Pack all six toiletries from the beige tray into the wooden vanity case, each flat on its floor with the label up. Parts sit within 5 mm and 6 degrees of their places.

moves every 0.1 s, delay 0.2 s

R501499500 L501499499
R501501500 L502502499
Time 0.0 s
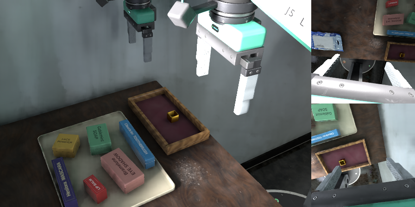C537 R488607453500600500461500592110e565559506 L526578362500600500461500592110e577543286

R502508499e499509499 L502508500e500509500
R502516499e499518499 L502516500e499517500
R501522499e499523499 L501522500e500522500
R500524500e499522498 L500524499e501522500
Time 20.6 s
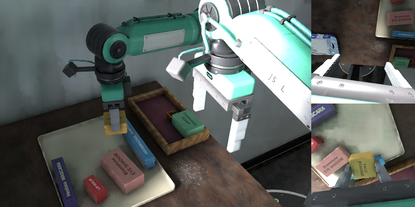C537 R478633408500600500478500598054e549589468 L526598361500600500461500592110e577563286

R542499506500490499500
R542500505500490500500
R541500505500490500500
R538500505500491500500
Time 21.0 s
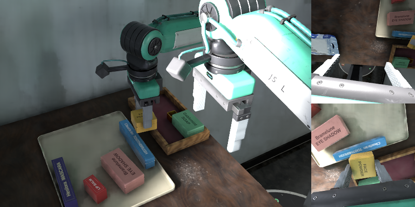C537 R496633410500600500463500593054e559590478 L526598362500600500461500592110e577563286

R534502504500492499500
R523506503500495499500
R512509502500497500500
R504506500
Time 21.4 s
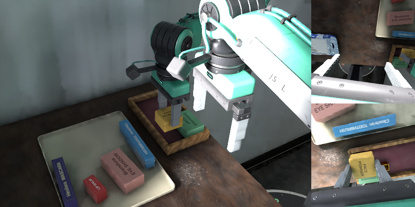C537 R510634412500600500453501588054e567590484 L526598362500600500461500592110e577563286

hold
R501499500
hold
hold
R502500499
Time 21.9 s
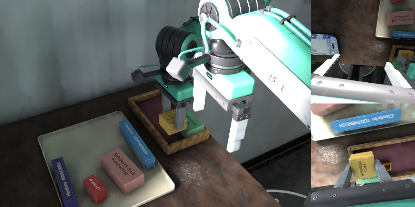C537 R511636412500600500452500588054e568590485 L526598361500600500461500592110e577563286

R502502498
R502504499
R501505499
R501505500
R501504500
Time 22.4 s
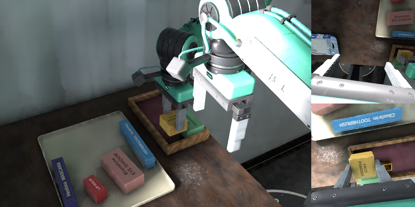C537 R511637412500600500452500588054e568590485 L526598361500600500461500592110e577563286

R501504500
R501505500
R501505500
R502504500
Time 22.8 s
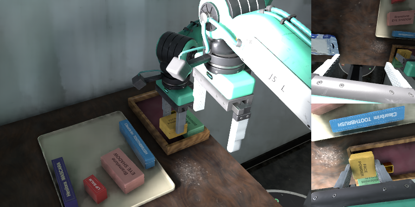C537 R511639412500600500452500588054e569590485 L526598362500600500461500592110e577563286

R501504499
R501504499
R501504500
R501504501
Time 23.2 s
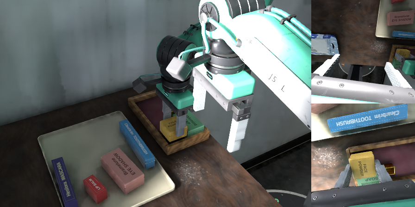C537 R511642412500600500452500588054e569590485 L526598362500600500461500592110e577563286

R501504500
R501504500
R501505500
R501505500
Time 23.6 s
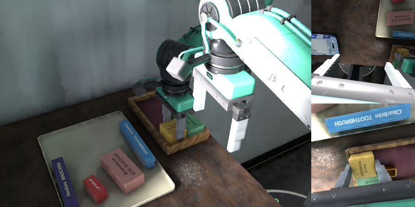C537 R511644412500600500452500588054e569591484 L526598362500600500461500592110e577563286

R501503500
R501501500
R501500500
R501500500
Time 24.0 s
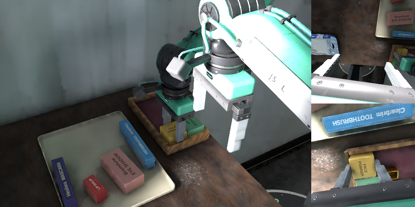C537 R511646412500600500452500588054e570591484 L526598361500600500461500592110e577563286

hold
hold
R500500500500500500515
R500500500500500500509
hold
